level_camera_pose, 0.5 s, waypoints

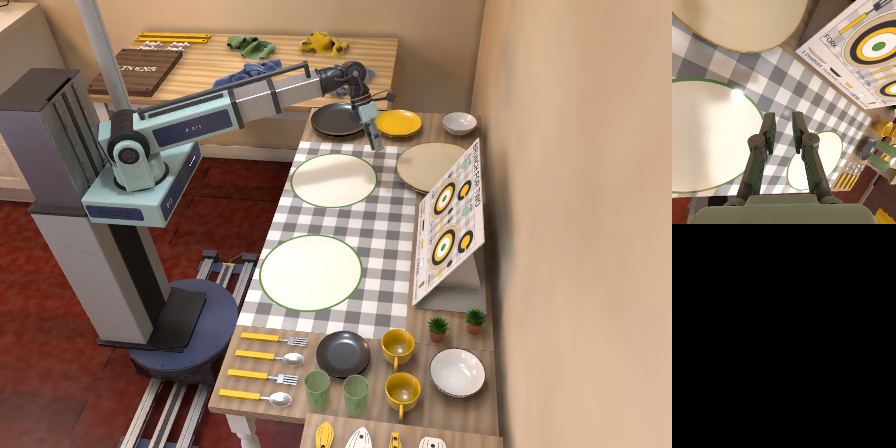R 80 997 1417, 29 89 -35, 36 -44 -82, 20. Camera 1181, -3 68 73, 100 4 0
R520749604529589465536456418020

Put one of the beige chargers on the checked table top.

R539774649560569459556427461020
